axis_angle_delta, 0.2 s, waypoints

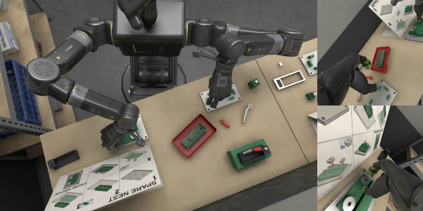R 507 -138 64, -1 0 -100, 59 -81 0, 39, tips 15 20 125, 24 74 125, 6 74 126, -10 40 66, -22 39 59. L 330 246 192, 0 0 -100, -100 8 0, 52, tips 15 -13 124, 23 -80 125, 6 -81 125, -10 -41 66, -21 -39 59. Base. Camera 574 45 1009, -23 0 -97, -1 100 0

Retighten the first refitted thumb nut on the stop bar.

right position: 0.2 0.0 -0.1; rotation: -0.01 0.00 1.00 5.9; thumb: 0.0 0.0 0.0; index: 0.0 0.1 0.0; middle: 0.0 0.0 0.0; ring: 0.0 0.0 0.0; little: 0.0 0.0 0.0
left position: 0.0 0.0 0.0; gripper: 5.2; thumb: 0.0 0.1 0.0; index: 0.0 0.0 0.0; middle: 0.0 0.0 0.0; ring: 0.0 0.0 0.0; little: 0.0 0.0 0.0
base: 0.0 0.0 0.0
